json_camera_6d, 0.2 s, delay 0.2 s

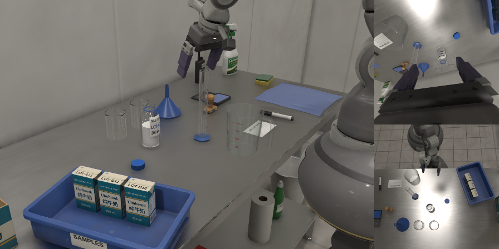R 27 -154 988, -25 70 67, -77 28 -57, 94. Camera 594, 1 -91 -42
{"arm": {"position": [0.027, -0.154, 0.988], "rotation": [0.586, 0.658, -0.472, -0.771, 0.275, -0.574], "gripper": 0.094}}

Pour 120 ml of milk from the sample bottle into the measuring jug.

{"arm": {"position": [-0.021, -0.106, 1.038], "rotation": [0.481, 0.779, -0.402, -0.819, 0.237, -0.522], "gripper": 0.094}}
